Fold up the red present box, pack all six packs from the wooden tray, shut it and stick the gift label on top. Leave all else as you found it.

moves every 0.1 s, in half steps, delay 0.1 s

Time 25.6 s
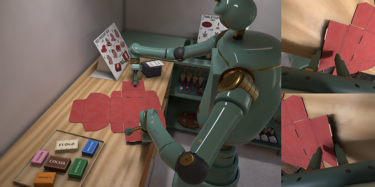C535 R502695556503591458492542590034e572643571 L512694440496591542491458590038e541632351

R501478490 L499474513
R501478490499500499491 L500476511500500500489
R501480490 L500478514
R501482487500500500492 L499480516500500500491
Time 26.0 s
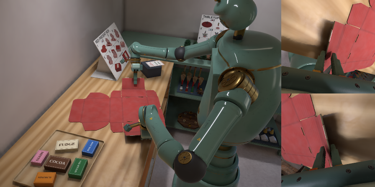C535 R502691555504590458492543590016e572642572 L512690442496591542491458590017e539631352

R503484486 L500484520
R503488483501500501500 L500488520499500501500
R501492484514504511500 L500492517485498510500
R501496487527508524500 L502496516468494519500
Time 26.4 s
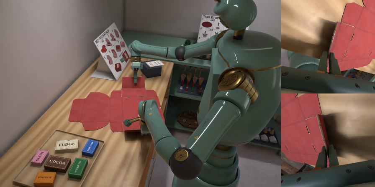C535 R502688552502591460492540591007e574643574 L511687446495591540491459591007e536632356

R504496487534510534500 L502498516458490526500
R504496484537508536504 L500500517456490530504
R501500482537504536500 L497502517456494530500
R500502483533502532489e534530494 L497502514461496526488
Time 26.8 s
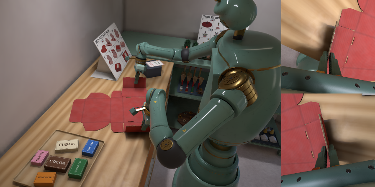C535 R502688549474596489491509599011e584649576 L511686449473596508491489599012e525635373

R500500489519502518500e520522491 L499500510475498517500
hold
hold
hold
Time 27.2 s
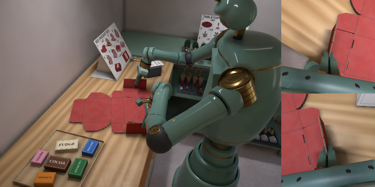C535 R502688547466594497491500600002e586651575 L511686451466594497491499600003e521635381

hold
R501500499 L497502497500500503500
R508500494501504501500 L487502493500504503500
R515500490500510503500 L476502488500510503500
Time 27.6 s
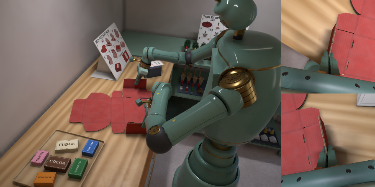C535 R503688547467594497492501600002e587652575 L511686451466594498492499600002e522635379

R524500481500518503500 L463502481500516503500
R531500474500522503500 L453502476500520503500
R535498470499524501500 L449502475500522503500
R535498467499524501500 L447502477500524503500
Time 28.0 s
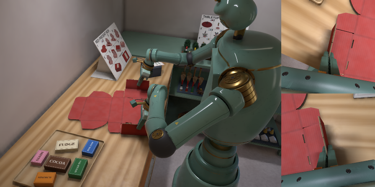C535 R508688544466594502506500600002e589653575 L503686447466594502505499600002e524633372

R532500470500522500500 L449502481500522503500
R528500471500520500500 L455502484501520501500
R521500476500516500500 L465502488501514501500
R515500481500510500500 L477502492500508503500
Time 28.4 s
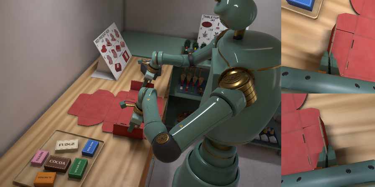C535 R515688537467594508523500597002e590655574 L493686442468594508523499597002e526631368

L487502496500504503500
hold
hold
hold
